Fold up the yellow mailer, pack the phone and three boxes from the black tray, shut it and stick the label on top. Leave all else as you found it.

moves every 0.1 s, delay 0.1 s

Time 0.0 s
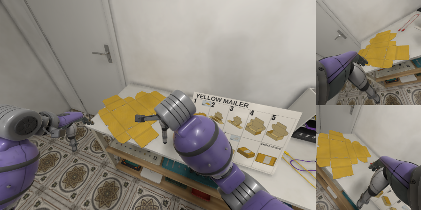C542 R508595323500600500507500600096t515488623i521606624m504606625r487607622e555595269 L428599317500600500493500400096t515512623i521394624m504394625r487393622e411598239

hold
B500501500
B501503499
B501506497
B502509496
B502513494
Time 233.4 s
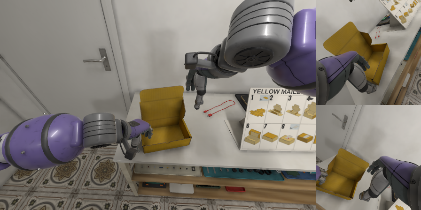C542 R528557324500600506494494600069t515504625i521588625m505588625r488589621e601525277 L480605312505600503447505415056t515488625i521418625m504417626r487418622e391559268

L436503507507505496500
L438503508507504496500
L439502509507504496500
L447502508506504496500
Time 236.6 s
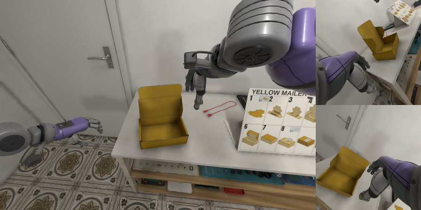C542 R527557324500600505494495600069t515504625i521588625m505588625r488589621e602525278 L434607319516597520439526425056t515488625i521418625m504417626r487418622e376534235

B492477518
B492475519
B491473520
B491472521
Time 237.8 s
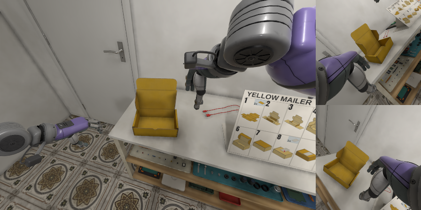C542 R527557324500600505494495600069t515504625i521588625m505588625r488589621e602525277 L434607319516597520439526425056t515488625i521418625m504417626r487418622e376534234

B488462528
B488461529
B488460530
B487460530
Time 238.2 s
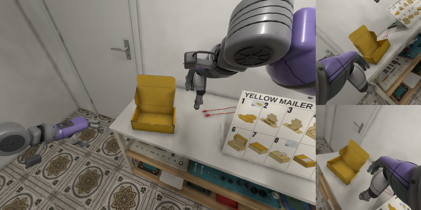C542 R527557324500600505494495600069t515504625i521588625m505588625r488589621e602525278 L434607319516597520439526425056t515488625i521418625m504417626r487418622e376534234

B487459531
B487460530
B487458531
B487459530
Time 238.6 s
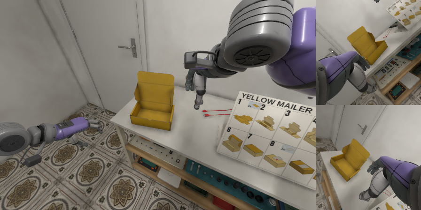C542 R527557324500600505494495600069t515504625i521588625m505588625r488589621e602525277 L434607319516597520439526425056t515488625i521418625m504417626r487418622e376534234

B487458531
B487459531
B487459531
B487459530
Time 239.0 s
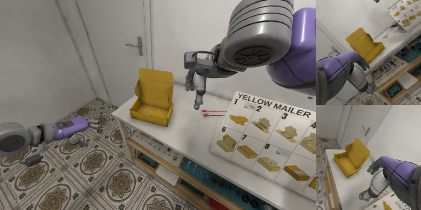C542 R527557324500600505494495600069t515504625i521588625m505588625r488589621e602525278 L434607319516597520439526425056t515488625i521418625m504417626r487418622e376534234

B487460530
B487460530
B487460530
B488462529
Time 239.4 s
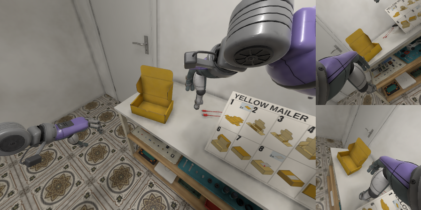C542 R527557324500600505494495600069t515504625i521588625m505588625r488589621e602525277 L434607319516597520439526425056t515488625i521418625m504417626r487418622e376534234

B488462528
B488463527
B488464527
B489465526
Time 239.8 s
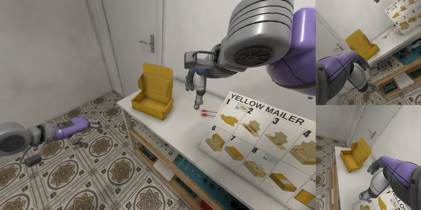C542 R527557324500600505494495600069t515504625i521588625m505588625r488589621e602525277 L434607319516597520439526425056t515488625i521418625m504417626r487418622e376534234

B489466525
B490467525
B490468524
B490470523
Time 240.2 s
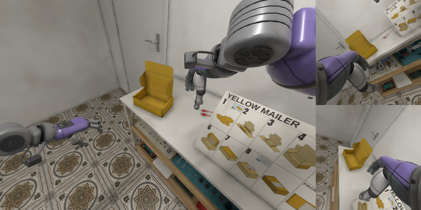C542 R527557324500600505494495600069t515504625i521588625m505588625r488589621e602525277 L434607319516597520439526425056t515488625i521418625m504417626r487418622e376534235

B490472522
B491472521
B491474519
B492476518
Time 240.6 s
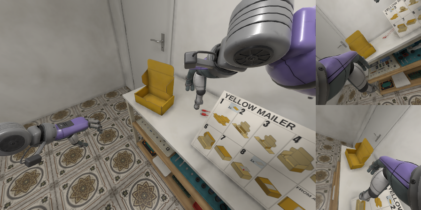C542 R527557324500600505494495600069t515504625i521588625m505588625r488589621e602525277 L434607319516597520439526425056t515488625i521418625m504417626r487418622e376534235

B493478517
B493479516
B494481514
B494483513
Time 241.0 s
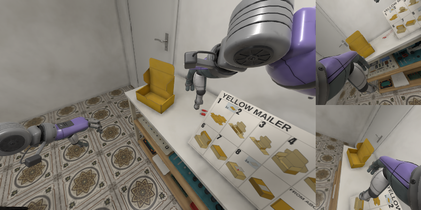C542 R527557324500600505494495600069t515504625i521588625m505588625r488589621e602525277 L434607319516597520439526425056t515488625i521418625m504417626r487418622e375534235

B495484512
B495486510
B496489508
B497491507
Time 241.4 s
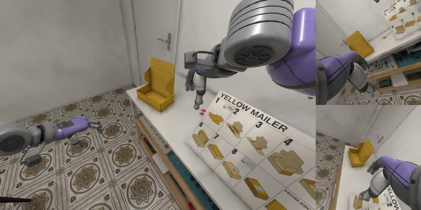C542 R527557324500600505494495600069t515504625i521588625m505588625r488589621e601525277 L434607319516597520439526425056t515488625i521418625m504417626r487418622e375534236

B498492506
B498494504
B498496503
hold
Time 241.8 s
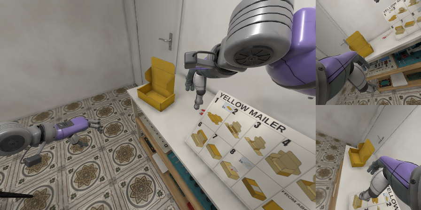C542 R527557324500600505494495600069t515504625i521588625m505588625r488589621e601525277 L434607319516597520439526425056t515488625i521418625m504417626r487418622e374534236

hold
hold
B500498501
B499497502
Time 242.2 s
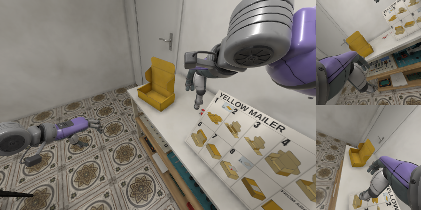C542 R527557324500600505494495600069t515504625i521588625m505588625r488589621e601525277 L434607319516597520439526425056t515488625i521418625m504417626r487418622e375534236

B498496503
B498495504
B498494504
B498494505
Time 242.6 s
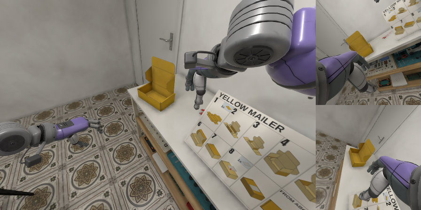C542 R527557324500600505494495600069t515504625i521588625m505588625r488589621e602525277 L434607319516597520439526425056t515488625i521418625m504417626r487418622e375534236

B498493505
B498493506
B497492506
B497491506
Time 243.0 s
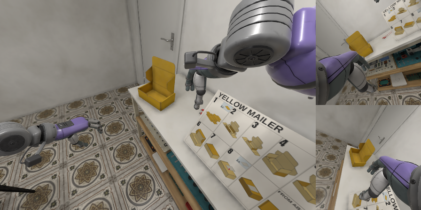C542 R527557324500600505494495600069t515504625i521588625m505588625r488589621e601525277 L434607319516597520439526425056t515488625i521418625m504417626r487418622e374534236

B497491507
B497491507
B497490507
B497490507
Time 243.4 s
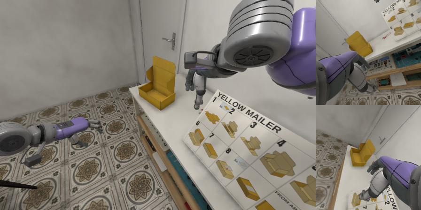C542 R527557324500600505494495600069t515504625i521588625m505588625r488589621e602525277 L434607319516597520439526425056t515488625i521418625m504417626r487418622e375534236

B496490508
B496490508
B496490508
B497490508
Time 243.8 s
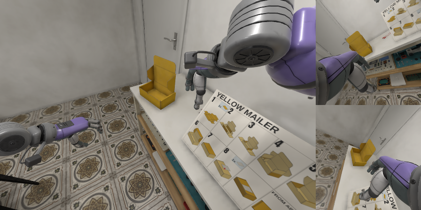C542 R527557324500600505494495600069t515504625i521588625m505588625r488589621e601525277 L434607319516597520439526425056t515488625i521418625m504417626r487418622e375534236

B497490508
B497490507
B497490507
B497491507
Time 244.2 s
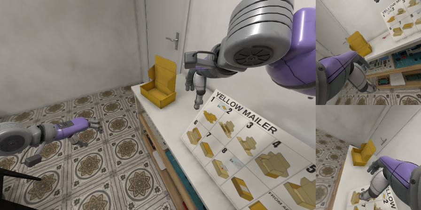C542 R527557324500600505494495600069t515504625i521588625m505588625r488589621e601525277 L434607319516597520439526425056t515488625i521418625m504417626r487418622e374534236

B497491507
B497492506
B497493505
B497493505
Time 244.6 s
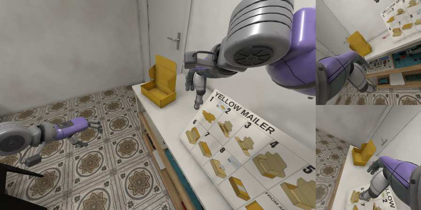C542 R527557324500600505494495600069t515504625i521588625m505588625r488589621e601525277 L434607319516597520439526425056t515488625i521418625m504417626r487418622e375534236

B498493505
B498494504
B499496503
B499497503
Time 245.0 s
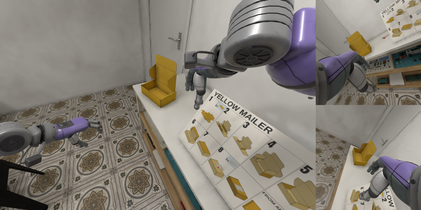C542 R527557324500600505494495600069t515504625i521588625m505588625r488589621e601525277 L434607319516597520439526425056t515488625i521418625m504417626r487418622e374534236

B499497503
hold
B499499501
hold
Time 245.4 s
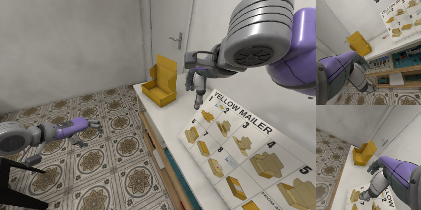C542 R527557324500600505494495600069t515504625i521588625m505588625r488589621e601525277 L434607319516597520439526425056t515488625i521418625m504417626r487418622e374534236

hold
hold
hold
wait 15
R521500502500498500500t500496500i500505500m499505500r500504500
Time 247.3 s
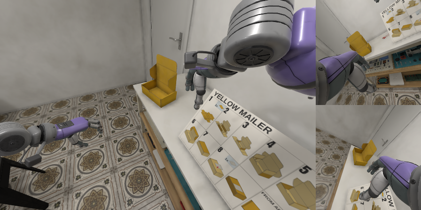C542 R527557324500600505494495600069t515504625i521588625m505588625r488589621e601525277 L434607319516597520439526425056t515488625i521418625m504417626r487418622e374534236

R543500505499496500500t500491500i500510500m499510500r500510500
R553500504499495500500t500488500i499509501m500512500r500512500
R552500503499495500500i500508500
R551500504499495500500i500504500
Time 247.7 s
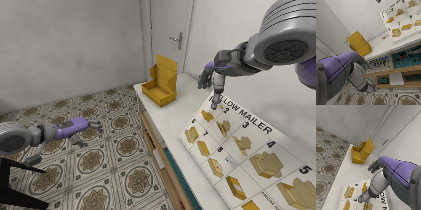C542 R544557326500600504488496599090t515494625i521599626m504599626r487600621e614528262 L434607319516597520439526425056t515488625i521418625m504417626r487418622e374534236

R551500505499495500500e520502463
R551499505499495500500
R550499504499495500500
R550501504499495499500
